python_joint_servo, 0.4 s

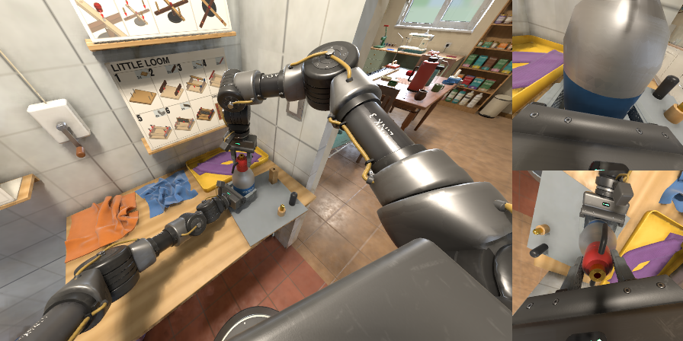R joints 107 13 -117 75 -72 22 8, 610 -164 219, 0 0 -100, 59 80 0, 48. L joints 50 3 -88 60 8 6 -126, 616 -174 65, 46 -87 -17, -89 -46 0, 92. Torso joints 790. Base. Head -22 45. Camera 125 -30 669, 66 -26 -70, -37 -93 0
right.servo_j([1.875, 0.224, -2.042, 1.314, -1.260, 0.386, 0.146])
right.gripper.move(0.048)
left.servo_j([0.867, 0.052, -1.535, 1.046, 0.135, 0.097, -2.193])
left.gripper.move(0.092)
torso.move(0.790)
base.move(0.000, 0.000, 0.000)
head.move(-0.379, 0.781)

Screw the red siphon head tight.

right.servo_j([1.890, 0.219, -2.077, 1.322, -1.227, 0.408, 0.388])
right.gripper.move(0.045)
left.servo_j([0.869, 0.051, -1.534, 1.046, 0.133, 0.092, -2.192])
left.gripper.move(0.080)
torso.move(0.789)
head.move(-0.381, 0.780)
